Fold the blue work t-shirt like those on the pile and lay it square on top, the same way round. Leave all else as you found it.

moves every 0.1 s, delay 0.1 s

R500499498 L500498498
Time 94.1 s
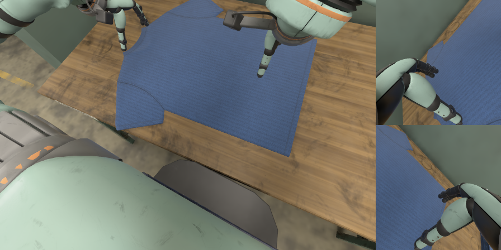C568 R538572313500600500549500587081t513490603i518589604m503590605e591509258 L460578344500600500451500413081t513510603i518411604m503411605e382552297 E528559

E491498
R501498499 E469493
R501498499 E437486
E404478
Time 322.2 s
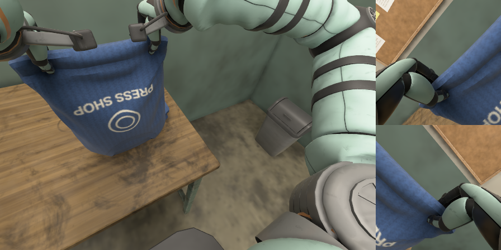C551 R484546336482594529453466581005t513529604i517546605m503547604e572529323 L444546313483594529547534419004t513470604i517454605m503453605e396533253 E470542

hold
hold
hold
hold
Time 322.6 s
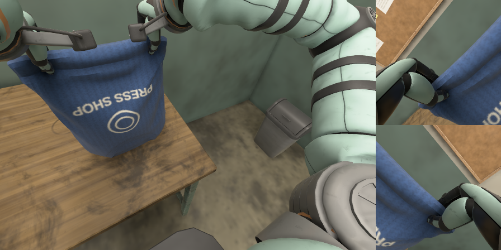C551 R484546336482594529453466581005t513529604i517546605m503547604e573529324 L445546314483594529547534419004t513470604i517454605m503453605e397533253 E470542

hold
hold
hold
hold
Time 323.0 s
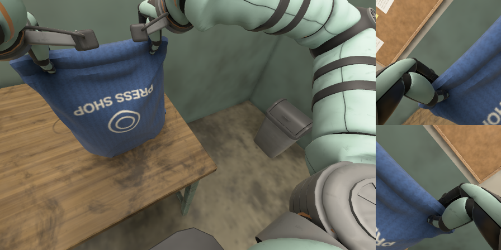C551 R485546337482594529453466581005t513529604i517546605m503547604e574529324 L445546314483594529547534419004t513470604i517454605m503453605e397533254 E470542

hold
hold
hold
hold
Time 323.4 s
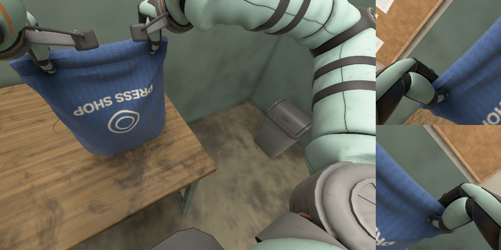C551 R485546337482594529453466581005t513529604i517546605m503547604e574529324 L445546314483594529547534419004t513470604i517454605m503453605e398533254 E470542

hold
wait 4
R501499500 L502499500
R503499501 L503499501e501499501
R505500502 L504500502e503495501
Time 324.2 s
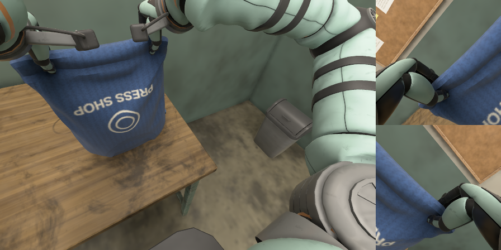C551 R485546337482594529453466581005t513529604i517546605m503547604e574529324 L445546314483594529547534419004t513470604i517454605m503453605e398533254 E470542

R506500502500501500500 L505500503e504498503
R506500504 L505500504500501499500e505503505
R505500506499501499500 L505500505
R504501506 L504501506499501500500
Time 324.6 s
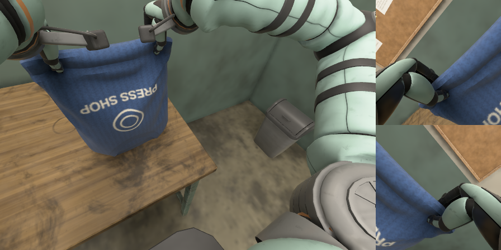C551 R487547339482594529453466582005t513529604i517546605m503547604e577530323 L447547316483594529547534418004t513470604i517454605m503453605e399532255 E470542

R503501507 L503501507
R501501507500500499500 L501501508500501499500
R498501508499501499500 L498501508500501499500
R494501510 L494501510
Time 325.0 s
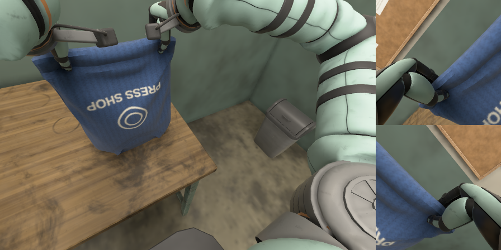C551 R489548343484595528454468582005t513529604i517546605m503547604e578532323 L449548321484595528546532417004t513470604i517454605m503453605e401535258 E470542

R491501512499500499500 L491501513499500499500
R490501515499500499500 L489502516
R488501518499500499500 L488501518499500499500e504517506
R488501520499500499500 L487502519499500499500e504517506
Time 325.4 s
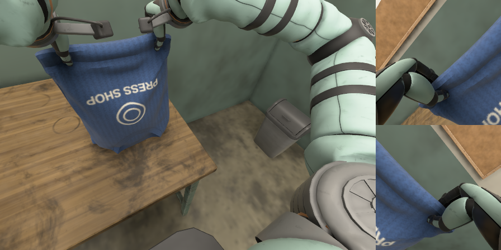C551 R486549349485595526454470583005t513529604i517546605m503547604e575534325 L445549327485595527546530417004t513470604i517454605m503453605e402539259 E470542

R487502520499500500500 L487502519499500499500e504514505
R488503518499500500500 L488503517e505512505
R489504516499500499500 L490504515499500500500e506514505
R491507514499500499500 L491508514499500499500e506515505
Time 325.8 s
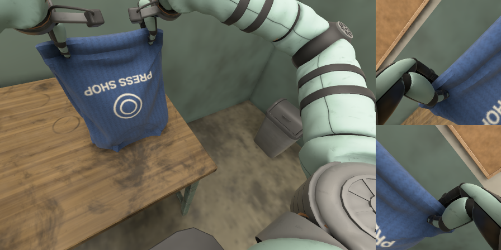C551 R480551359487596523453473584005t513529604i517546605m503547604e568537328 L440551337487596524547527416004t513470604i517454605m503453605e405546262 E470542

R491511513498500499500 L491512513499500499500
R491514512 L491514512499500499500
R492515512499500499500 L492515512498500499500
R492515511498500499500 L493515511498500499500
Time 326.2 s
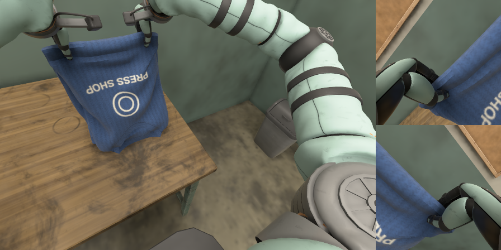C551 R476557366489597521453476585005t513529604i517546605m503547604e563541329 L436557343488597521547524415004t513470604i517454605m503453605e407550263 E470542

R493515511 L493515511499500499500
R493513511499500499500 L492514511499500499500
R493512511498500499500 L492512510499500499500
R492512510498500499500 L493511509499500499500
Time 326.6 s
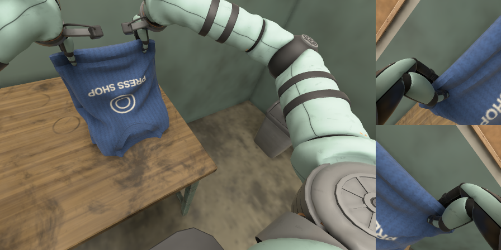C551 R474564371490598518452479585005t513529604i517546605m503547604e561544330 L433564348490598518548521415004t513470604i517454605m503453605e408553264 E470542

R493511509499500499500 L494511509498500499500
R494509508499500499500 L494510509498500499500
R495508508499500499500m501496499 L494509508499500499500
R495508507499500500500 L495508506499500499500
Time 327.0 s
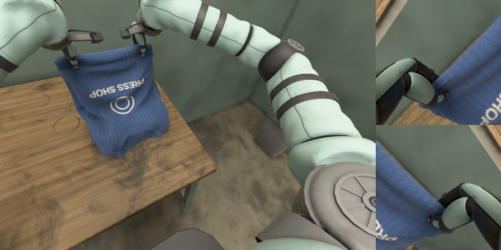C551 R471569376492599515452483586005t513529604i517546605m503547604e556547331 L431570353491599515548517414004t513470604i517454605m503453605e410554265 E470542

R496507506499500500500t501515495 L495507505
R496505505499500499500i499491497 L496506505500500499500
R497504504 L497504504499500499500
R497503502m500495498 L497503502
